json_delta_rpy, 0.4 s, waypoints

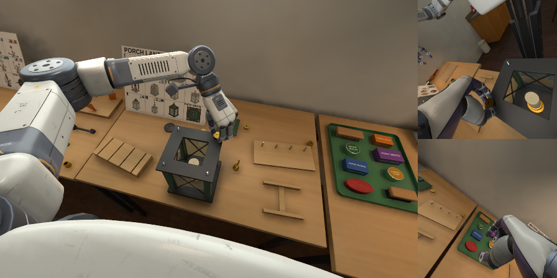R 416 -407 1107, 0 0 -100, 100 -2 0, 22, tips 15 21 124, 15 73 125, 6 43 74, -10 40 66, -21 40 59. L 464 72 984, 0 0 -100, 62 79 0, 16, tips 19 -32 124, 25 -64 125, 6 -61 124, -10 -40 62, -21 -40 56. Base. Head 14 55. Camera 120 17 1454, 56 14 -82, 24 -97 0

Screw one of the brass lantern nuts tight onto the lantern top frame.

{"right": {"position": {"x": -0.2, "y": 0.1, "z": 0.2}, "thumb": {"thumb_x": -0.1, "thumb_y": -0.5, "thumb_z": -0.1}, "index": {"index_x": -0.1, "index_y": -0.4, "index_z": -0.1}, "middle": {"middle_x": -0.2, "middle_y": 0.6, "middle_z": 0.0}, "ring": {"ring_x": -0.1, "ring_y": -0.4, "ring_z": -0.5}, "little": {"little_x": 0.3, "little_y": 0.0, "little_z": 0.1}}, "left": {"position": {"x": -0.4, "y": -0.9, "z": -0.3}, "rotation": {"roll": 0.2, "pitch": 0.1, "yaw": -16.0}, "grip": 0.01, "thumb": {"thumb_x": -3.3, "thumb_y": -24.5, "thumb_z": -10.5}, "index": {"index_x": -3.2, "index_y": 16.5, "index_z": -5.7}, "middle": {"middle_x": -1.2, "middle_y": 10.8, "middle_z": -5.2}, "ring": {"ring_x": 0.0, "ring_y": -0.5, "ring_z": -4.3}, "little": {"little_x": 0.0, "little_y": -0.2, "little_z": -2.7}}, "base": {"forward": 0.0, "left": 0.1, "turn_left": 0.0}}
